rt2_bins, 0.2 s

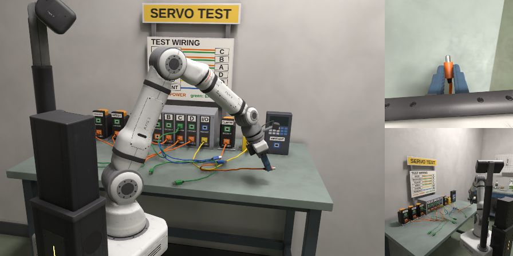R 506 -342 75, 25 -36 -90, -83 -55 -1, 14. Base. Camera -670 -654 557, 84 47 -27, 49 -87 2

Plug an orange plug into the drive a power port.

0 107 126 131 127 128 121 254 128 128 128
